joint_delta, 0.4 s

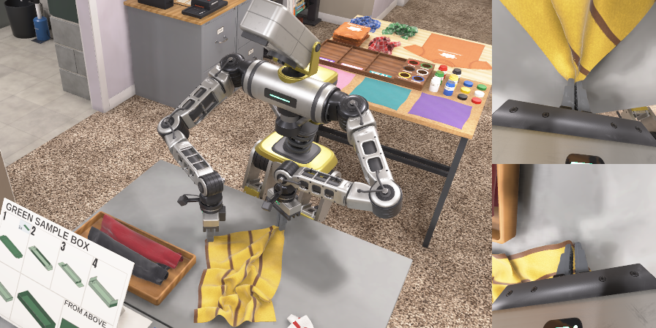R joints 62 13 -80 82 -117 90 -63, 441 -12 834, 0 0 -100, -77 -64 0, 6. L joints 62 48 -92 132 61 -87 66, 279 144 851, 0 0 -100, -33 -94 0, 2. Torso joints 433. Base. Camera 1328 688 1952, -67 -44 -59, -58 81 5

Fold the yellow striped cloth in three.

R499497498493498494495497 L500500500499501500500501 B500500500
